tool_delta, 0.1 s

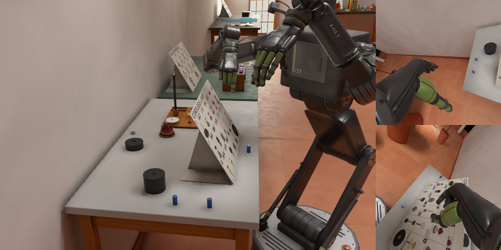R 165 434 1371, 0 100 1, -15 1 -99, 16, tips 15 25 125, 15 69 126, 6 43 74, -10 40 66, -21 39 59. L 218 272 948, 0 100 0, 82 0 57, 96, tips 15 12 123, 21 -106 124, 4 -106 125, -13 -107 122, -28 -104 102. Base. Camera 708, -1 40 92, 100 3 0

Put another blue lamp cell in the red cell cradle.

R518507554499500493499t500500500i500500500m500500500r500500500l500500500 L500500500500500500500 B500500500
